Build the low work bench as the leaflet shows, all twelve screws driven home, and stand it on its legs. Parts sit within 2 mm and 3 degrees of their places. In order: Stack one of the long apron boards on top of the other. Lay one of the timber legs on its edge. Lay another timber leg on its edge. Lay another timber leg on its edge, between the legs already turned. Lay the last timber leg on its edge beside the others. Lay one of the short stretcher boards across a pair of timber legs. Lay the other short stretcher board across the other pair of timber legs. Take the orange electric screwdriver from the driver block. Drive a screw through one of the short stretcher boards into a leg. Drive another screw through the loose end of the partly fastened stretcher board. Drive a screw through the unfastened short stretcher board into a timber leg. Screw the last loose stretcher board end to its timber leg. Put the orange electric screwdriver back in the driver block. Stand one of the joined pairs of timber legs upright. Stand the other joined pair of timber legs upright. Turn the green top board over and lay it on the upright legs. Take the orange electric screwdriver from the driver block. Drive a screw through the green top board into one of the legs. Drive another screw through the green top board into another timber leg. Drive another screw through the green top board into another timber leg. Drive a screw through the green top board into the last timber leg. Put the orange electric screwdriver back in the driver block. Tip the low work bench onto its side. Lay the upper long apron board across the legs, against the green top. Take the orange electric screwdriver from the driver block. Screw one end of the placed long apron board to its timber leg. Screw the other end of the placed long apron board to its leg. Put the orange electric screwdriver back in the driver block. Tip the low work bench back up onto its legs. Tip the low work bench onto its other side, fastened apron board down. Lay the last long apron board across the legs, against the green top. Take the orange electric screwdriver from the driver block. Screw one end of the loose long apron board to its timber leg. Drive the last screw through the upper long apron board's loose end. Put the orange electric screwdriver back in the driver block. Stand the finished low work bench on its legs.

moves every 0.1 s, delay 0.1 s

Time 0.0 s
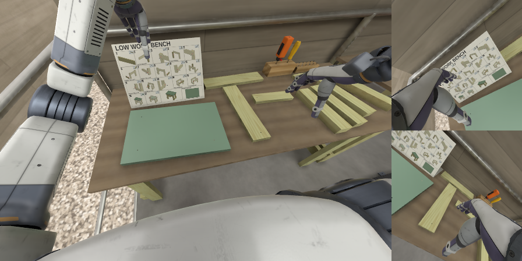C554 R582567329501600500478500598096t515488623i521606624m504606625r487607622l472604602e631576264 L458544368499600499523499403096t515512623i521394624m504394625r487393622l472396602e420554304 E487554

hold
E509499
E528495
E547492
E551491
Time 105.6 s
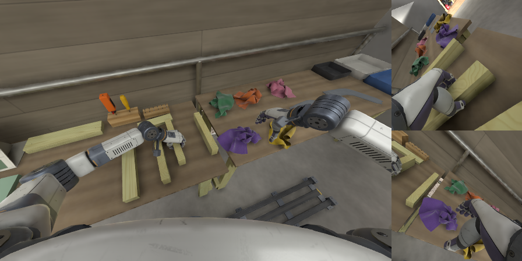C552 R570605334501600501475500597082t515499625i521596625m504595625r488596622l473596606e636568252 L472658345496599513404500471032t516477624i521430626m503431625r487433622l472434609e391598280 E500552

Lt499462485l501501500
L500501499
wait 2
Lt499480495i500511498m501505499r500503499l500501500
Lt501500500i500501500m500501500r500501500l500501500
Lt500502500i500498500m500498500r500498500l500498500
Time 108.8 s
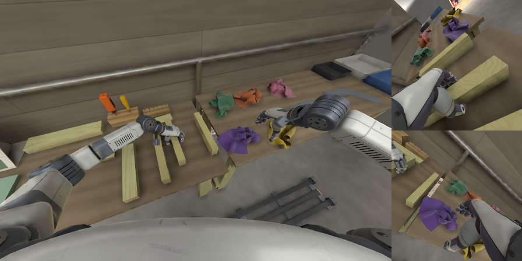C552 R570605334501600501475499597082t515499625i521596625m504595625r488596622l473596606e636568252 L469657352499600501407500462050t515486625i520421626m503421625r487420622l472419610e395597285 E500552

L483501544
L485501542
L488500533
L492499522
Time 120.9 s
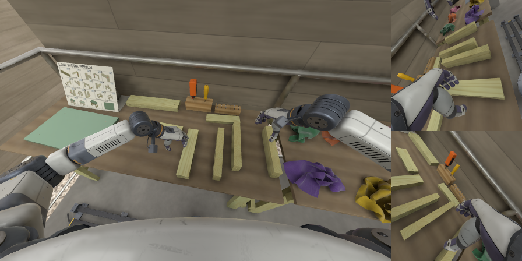C552 R571605333501600500475500597082t515499625i521596625m504595625r488596622l473596606e637568252 L476634330499600501407499463056t515488624i521418625m504417625r487417621l472416609e385591279 E500552

hold
hold
hold
hold
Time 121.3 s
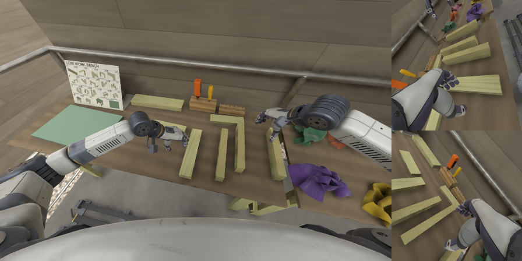C552 R570605334501600501475500597082t515499625i521596625m504595625r488596622l473596606e636568252 L476634330499600501407499463056t515488624i521418625m504417625r487417621l472416609e384591279 E500552

hold
hold
hold
hold
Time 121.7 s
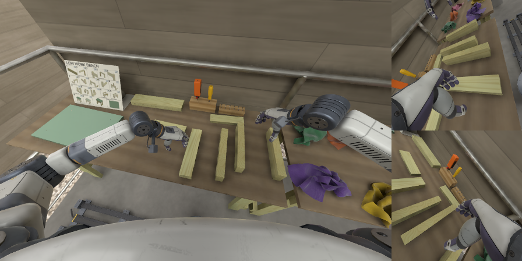C552 R570605334501600501475499597082t515499625i521596625m504595625r488596622l473596606e637568252 L476634330499600501407499463056t515488624i521418625m504417625r487417621l472416609e385591279 E500552

R496499502499502502500t500509500i500489500m500489500r500490500l500493503 L503501502500503500500t500511500i500490500m500490500r500490500l501494499
R491497505497504504500t500510500r500489500l500492503 L507503505500506500500t500512500i500488500m500488500r500488500l501492498
R484495511494507508500t500509500i500495500m500495500r500496500l500492502 L513506510500511500500t500510500
R478494515492510512500t500502499i500497500m500497500r500497500 L518509515500515500500l500497499
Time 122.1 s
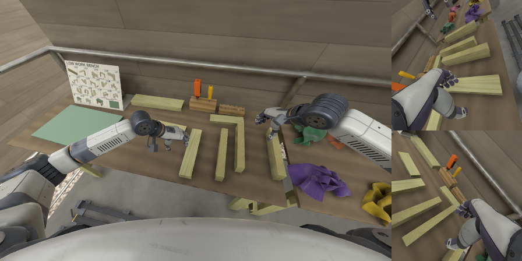C552 R569604334498600499477500597066t515505625i521587625m504587625r488587622l473591609e635570254 L477634332499600501406499467072t515496624i521409625m504409625r487409621l473410609e386591281 E500552

R471493519490513515500t500498500i500499500m500499500 L522511519500520500500
R467491522488515517500t500510500i500492500m500495500 L525512522500522500500
R465490523487515518500t500501500i500499500m500499500 L526515521500523500500l500499500
R466490523488515518500t500514499i500493500m500496500 L524517520500521499500
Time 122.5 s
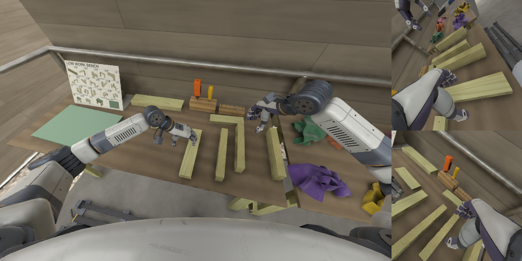C552 R557601341477597488493511599059t515509625i521583625m504584625r488585622l473587609e627580268 L486638338499600501400499492080t515501624i521406625m504406625r487405621l473407608e397593290 E500552

R465490523488516517500t500497500i500503500m500501500 L520519516500517499500l500498500
R464490523488516518500 L516520512500512500500l500498499
R464491521488516518500 L509518507501507500500
R464492519488516518500m500501500 L504515503501503500500
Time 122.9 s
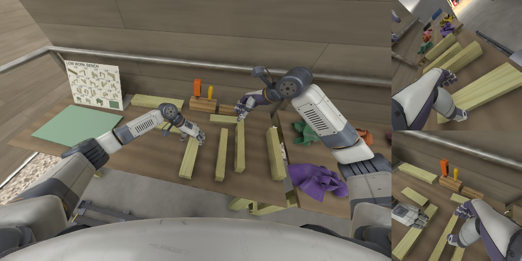C552 R542596350451584479509529595055t515513625i521582625m504583625r488585622l473587609e615587281 L494646345499600501401499517080t515501624i521406625m504406625r487405621l473406607e411595298 E500552

R463491519487516518500 L501509501
R462491520488516518500 L500503500
R462490520488516518500
R463491519488516517500
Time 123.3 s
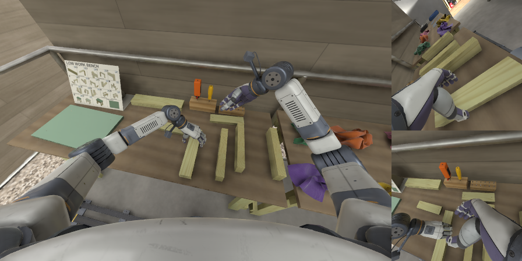C552 R528592358429567479519547586059t515510625i521584625m504584625r488585622l473587609e603591291 L495650346499600501402499519080t515501624i521406625m504406625r487405621l473407608e414596299 E500552

R467491517489515516500
R472493515491512514500
R480495510493509510500
R487496506495506507500
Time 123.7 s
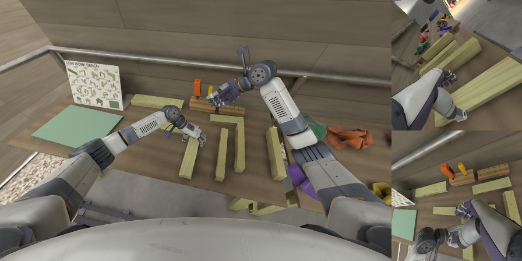C552 R512588366411544487523566571059t515510625i521584625m504584625r488585622l473587609e592595296 L495650346500600501402499519080t515501624i521406625m504406625r487405621l473407608e414596298 E500552

R494497503
hold
hold
hold
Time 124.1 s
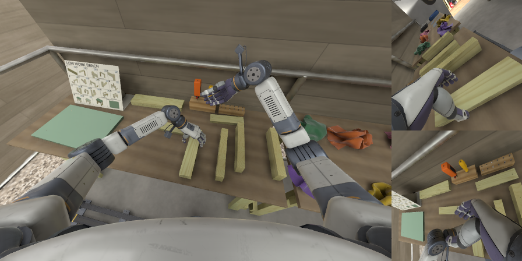C552 R509586368408538490522571567059t515510625i521584625m504584625r488585622l473587609e589596297 L495650346500600501402499519080t515501624i521406625m504406625r487405621l473407608e414597298 E500552

L500504500
L500508500
L501515500
L502519500
L502523500
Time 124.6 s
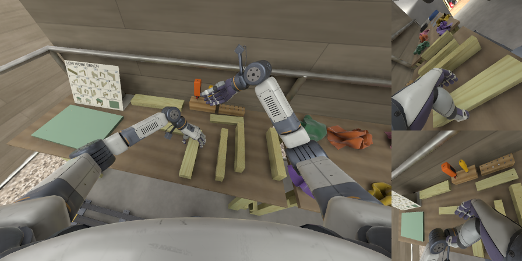C552 R509586368408538490522571567059t515510625i521584625m504584625r488585622l473587609e589596297 L496653346500600502402499519080t515501624i521406625m504406625r487405621l473407608e414598298 E500552

L503522502
L501518502
L500512501
L500506500
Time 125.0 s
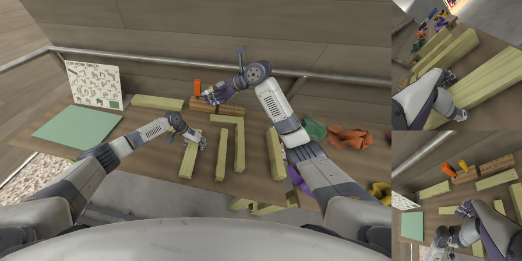C552 R509586368408538490522571567059t515510625i521584625m504584625r488585622l473587609e589596297 L496661346500600501402499519080t515501624i521406625m504406625r487405621l473407608e418601297 E500552

L500502500
hold
hold
hold
Lt500495500i500506500m500505500r500506500l499506501
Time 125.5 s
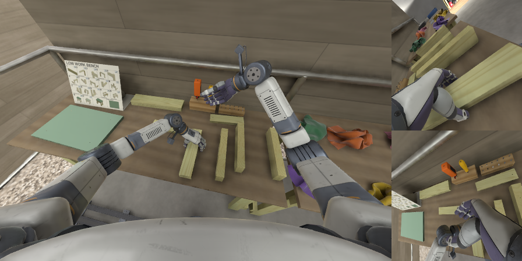C552 R509586368408538490522571567059t515510625i521584625m504584625r488585622l473587609e589596297 L496663346500600501402499519080t515501624i521406625m504406625r487405621l473407608e418601297 E500552

hold
Lt500495500i500506500m500505500r500506500l499505501
Lt500499500i500506500m500505500r500506500l500500499
Lt500501500i500506500m500505500r500506500l499498498
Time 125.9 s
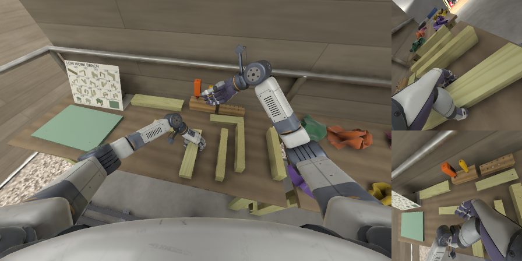C552 R509586368408538490522571567059t515510625i521584625m504584625r488585622l473587609e589596297 L496663346499600501402499519070t515497624i521413625m504411625r487412621l473417611e418601297 E500552

Li500506500m500505500r500505500l499494498
Li500505500m500505500r500505500l499493498
Li500505500m500505500r500505500l500495499
Li500505500m500505500r500505500
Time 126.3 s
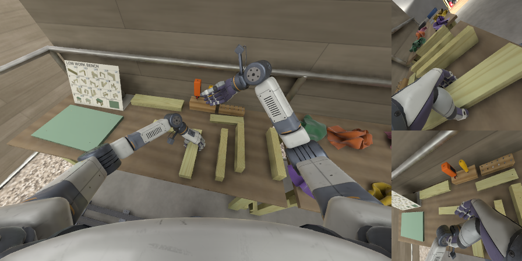C552 R509586368408538490522571567059t515510625i521584625m504584625r488585622l473587609e589596297 L496663346500600501402499519064t515498624i521420625m504418625r487419621l472410609e418601297 E500552

Li499500500m500505500r500505500
Lt500499500i500499500m500505500r501500500
Li500501500m499500500l500501500
L499496500t501478500i500511499m500504499r500502500l500502501
L499491500t503458494i499521496m500510498r500505500l500503501
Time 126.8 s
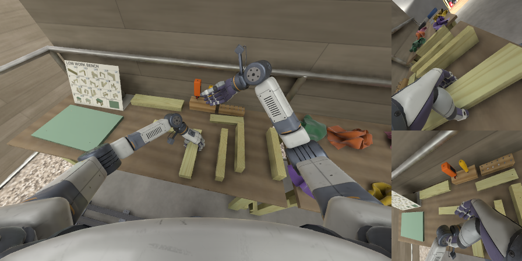C552 R509586368408538490522571567059t515510625i521584625m504584625r488585622l473587609e589596297 L496663346500600501402499519062t515499624i521421625m504422625r488421621l472410609e418601297 E500552

L500482500t504444485i499528492m500515495r500507499l500504501
L502472500t504446485i499529492m500516495r500508499l500502500
L501461500t503446484i500531491m501518495l500501500e489485507
L498454500l500501500e487481508
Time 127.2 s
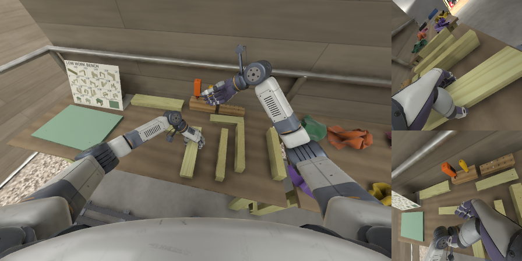C552 R509586368408538490522571567059t515510625i521584625m504584625r488585622l473587609e589596297 L496657346500600502402499519057t516494625i520422625m503422625r487422621l472414610e416599297 E500552

L493449503502498498500e482481505
L489449505505496497500r501508499e477483501
L483452509509494494500e471486495
L478456513512492492500
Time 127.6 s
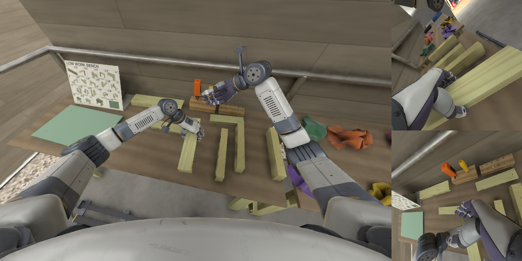C552 R509587368408538490522571567059t515510625i521584625m504584625r488585622l473587609e589596297 L494638348502600505401501517057t516494625i522422625m504422625r488422621l472415610e409592299 E500552

L475459517515490491500
R499500499 L475459519517489490500
R495502498 L475459520518489489500
R489504498 L474460521519489488500
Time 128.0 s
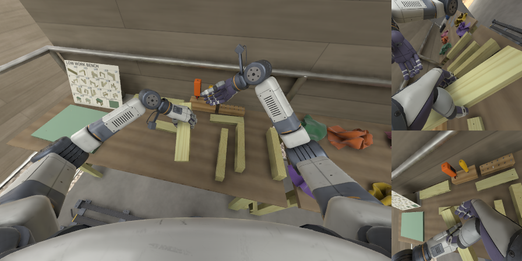C552 R509586368408538490522571567059t515510625i521584625m504584625r488585622l473587609e589596297 L485620355512596527401511505057t516494625i522422625m504422625r488422621l472415610e396588293 E500552

R480507498 L474461521519489489500
R473509497 L474464521518488489500
R469512497500501500500 L476466518516489490500t501446484
R470512498 L479470516515491491500
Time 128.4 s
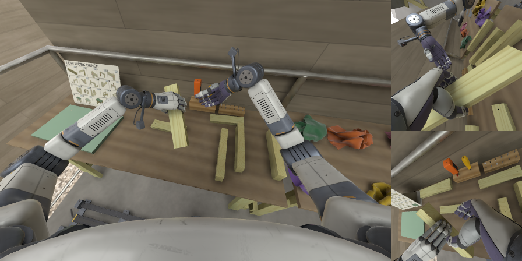C552 R502589367408538490522571567059t515510625i521584625m504584625r488585622l473587609e585597298 L475604364519583553404527494057t516494625i522422625m505422625r488422621l472415610e386587284 E500552

R476510498 L485477512511494494500
R484506499 L491486507507496496500
R492504499 L496492503
L499497501
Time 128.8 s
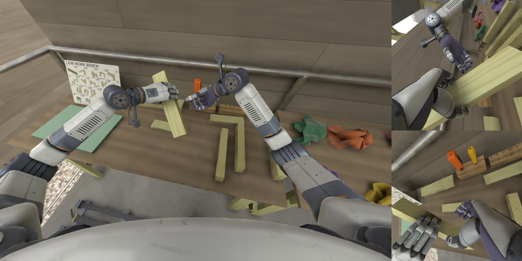C552 R492592367408538491522571567059t515510625i521584625m504584625r488585622l473587609e579599299 L469595370521572567407536490057t516494625i522422625m505422625r488422622l472415610e382587279 E500552

hold
hold
hold
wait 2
R501499500
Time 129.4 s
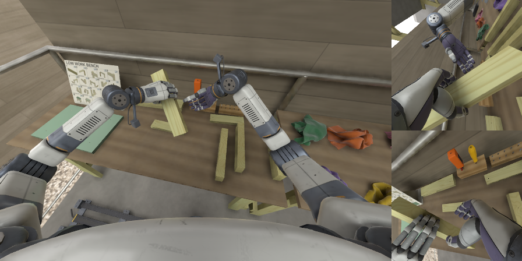C552 R491593366408538491523571567059t515510625i521584625m504584625r488585622l473587609e578599299 L468594371521570568408537490057t516494625i522422625m505422625r488422622l472415610e382587279 E500552

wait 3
R496502499501499500500
R491505498502499500500
R484510496503498500500e495503499
R479512496504498500500
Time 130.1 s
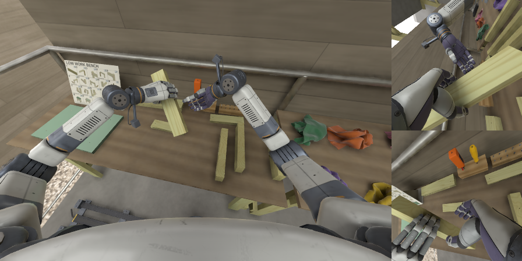C552 R489594366408538490522570568059t515510625i521584625m504584625r488585622l473587609e578600299 L468594371521570568408537490057t516494625i522422625m505422625r488422622l472415610e381587279 E500552

R477513496503498500500
R477511496502499500500
R478509497501499500500
R480508497 Lt500446484i498531491
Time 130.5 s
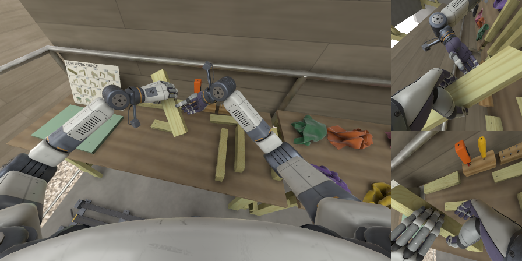C552 R482598365408538490520567571059t515510625i521584625m504584625r488585622l473587609e574602298 L468594371521570568408537490057t516494625i522422625m505422625r488422622l472415610e382587279 E500552

R484505497
R490503498
R495501499
hold
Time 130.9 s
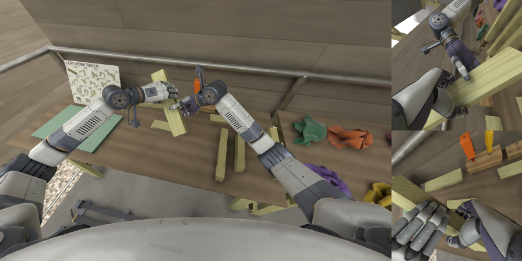C552 R474601364408539489520567572059t515510625i521584625m504584625r488585622l473587609e569603299 L468594371521570568408537490057t514494625i521422625m504422625r488422622l472415610e382587279 E500552

R500500499
hold
hold
Rt500511500i500488500m500488500r500488500l500488500
hold
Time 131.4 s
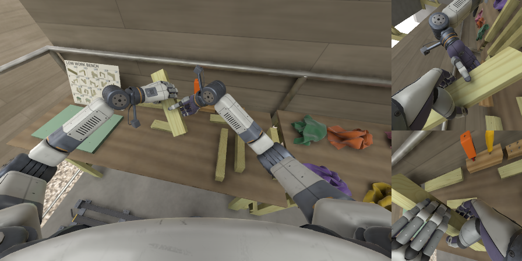C552 R474601364408539489520567572058t515510625i521583625m504583625r488584622l473586609e569603299 L468594371521570568408537490057t514494625i521422625m504422625r488422622l472415610e382587279 E500552

Rt500510500i500488500m500488500r500488500l500489500
Rt500510500l500495500
Rt500504500i500498500m500498500r500494500l500495500
Rt501517495i500490498m500495498r500497499l500495500
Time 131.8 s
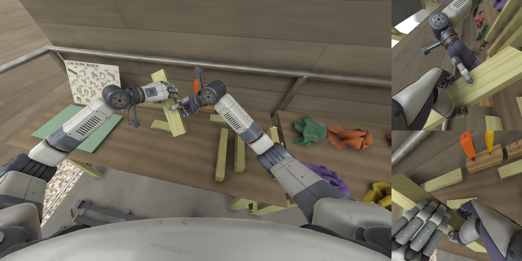C552 R474601364408539489520567572035t515521625i521571626m504571626r488571622l473572609e569603299 L468594371521570568408537490057t514494625i521422625m504422625r488422622l472415610e382587279 E500552

Rt503536486i499480494m500489496r500494498
Rt506549475i499473490m500485494r500492498
Rl500497499
Rt506549475i499471489m501483494r501493498
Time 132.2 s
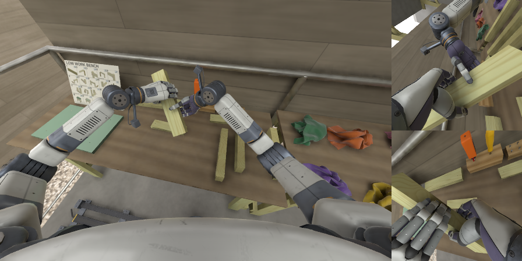C552 R473601363408539489520567572031t516523624i521570625m504570625r487570622l473569609e569603299 L468594371521570568408537490057t514494625i521422625m504422625r488422622l472415610e382587279 E500552

Rr501492498
Rt505547477i499472490m501484495r501493498
Rt503542482i500476492m501487496r501494499
Rt502536486i500479494m501489497r500495499 L500499499t501458491i500524495m500513497r501506499
Rt501532489i500482495m500490497r500496499l500499500 Lt500485499i500508499m500505499r500502500
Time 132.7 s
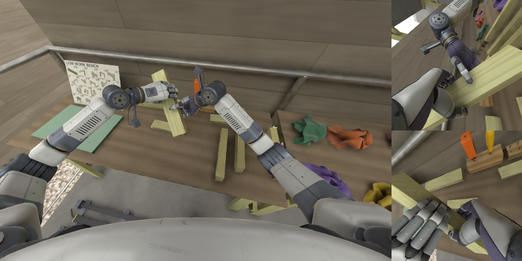C552 R474601363408538489519566572031t516523625i521570625m504569625r488569622l472568609e569603298 L468594371521570568408538490057t514494625i521422625m504422625r488422622l472415610e382587279 E500552

Rt501529490i500483495 Lt500501500i500499500m500499500r500499500l500499500
Rt501527492i500484496m500491497 Lt500503500i499497500m500497500r500497500l500497500
Rt501525492i500486496m501492497 Lt499504500i500495500m500495500r500494500l500495499
Rt500528491i500483495m501491497l501499500 Lt500510499i500483500m500484500r500484500l500487495
